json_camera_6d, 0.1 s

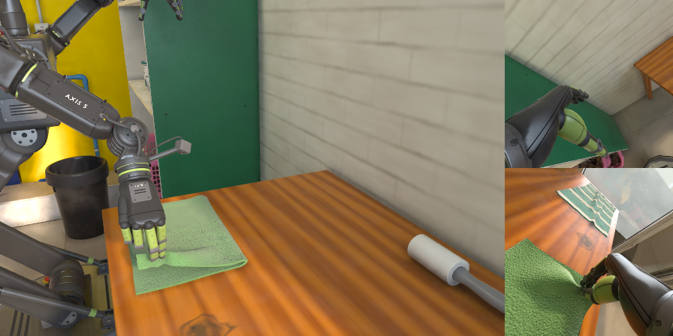R -179 157 753, 1 93 36, 38 33 -86, 0, tips 15 35 126, 24 49 125, 7 50 126, -10 42 57, -22 41 52. L -280 -464 1235, 2 93 36, -93 15 -34, 96, tips 15 12 123, 21 -106 124, 4 -106 125, -13 -107 122, -28 -104 102. Camera 469, -2 -93 -36
{"right": {"position": [-0.179, 0.157, 0.753], "rotation": [0.923, -0.153, 0.352, 0.384, 0.332, -0.862], "gripper": 0.000, "thumb": [0.015, 0.035, 0.126], "index": [0.024, 0.049, 0.125], "middle": [0.007, 0.050, 0.126], "ring": [-0.010, 0.042, 0.057], "little": [-0.022, 0.041, 0.052]}, "left": {"position": [-0.280, -0.464, 1.235], "rotation": [0.373, 0.329, -0.868, -0.928, 0.151, -0.342], "gripper": 0.096, "thumb": [0.015, 0.012, 0.123], "index": [0.021, -0.106, 0.124], "middle": [0.004, -0.106, 0.125], "ring": [-0.013, -0.107, 0.122], "little": [-0.028, -0.104, 0.102]}}

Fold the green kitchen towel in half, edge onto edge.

{"right": {"position": [-0.181, 0.165, 0.747], "rotation": [0.924, -0.153, 0.351, 0.382, 0.331, -0.863], "gripper": 0.000, "thumb": [0.015, 0.048, 0.122], "index": [0.022, 0.044, 0.124], "middle": [0.006, 0.045, 0.124], "ring": [-0.011, 0.042, 0.058], "little": [-0.021, 0.041, 0.052]}, "left": {"position": [-0.280, -0.463, 1.235], "rotation": [0.373, 0.329, -0.867, -0.928, 0.151, -0.342], "gripper": 0.096, "thumb": [0.015, 0.012, 0.123], "index": [0.021, -0.106, 0.124], "middle": [0.004, -0.106, 0.125], "ring": [-0.013, -0.107, 0.122], "little": [-0.028, -0.104, 0.102]}}
